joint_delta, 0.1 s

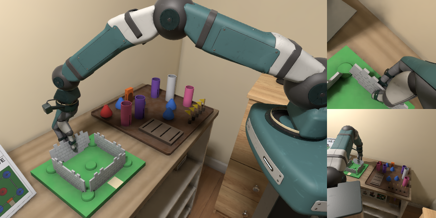R joints 13 67 64 44 20, 670 -116 48, -42 31 -85, 73 -45 -52, 1, tips 16 38 124, 21 54 125, 4 55 125. Torso joints 741. Base. Camera 402 454 557, -4 -86 -51, -100 -1 9

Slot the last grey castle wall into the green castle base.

R496492523486503499t501505499i499497499m500499500 B500500500
